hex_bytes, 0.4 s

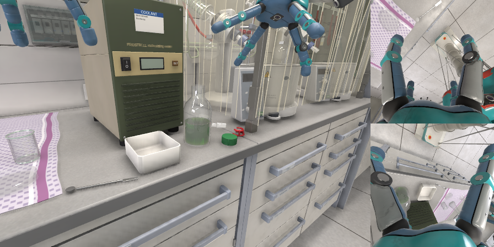R 137 0 342, -31 91 -26, -92 -36 -14, 126, tips 0 -94 109, 98 0 107, 0 98 107, -98 0 107. L -176 -26 201, 0 100 0, 84 0 54, 126, tips 0 73 123, 73 0 123, 0 -73 123, -73 0 123. Camera 247, 0 33 94, 100 0 0

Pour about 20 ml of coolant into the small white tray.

78C88F8E455C903A8100080082981D7CA8008158007CA815836800815800800800800800800000800800800800800800800800800800800800
